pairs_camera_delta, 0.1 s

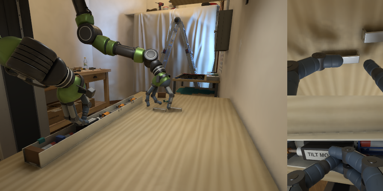R -195 81 526, 11 87 48, -36 49 -80, 0, tips 0 0 142, 12 0 144, -12 0 144. L 72 43 780, -10 99 -2, 85 8 -52, 58, tips 0 51 146, 12 1 131, -12 -50 147. Base. Camera 246, 0 -97 -22

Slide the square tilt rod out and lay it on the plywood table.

R: position x=+0 y=+9 z=+2 rotation rx=-0.4 ry=+0.1 rz=+0.3 thumb thumb_x=+0 thumb_y=+18 thumb_z=-11 index index_x=+0 index_y=-14 index_z=-7 middle middle_x=+0 middle_y=-14 middle_z=-8 | L: position x=-7 y=-37 z=-4 rotation rx=+0.3 ry=+4.7 rz=-0.2 grip=+61 thumb thumb_x=+0 thumb_y=+21 thumb_z=+0 index index_x=+0 index_y=-70 index_z=+17 middle middle_x=+0 middle_y=-19 middle_z=+1 | base forward=+0 left=+0 turn_left=+0.0
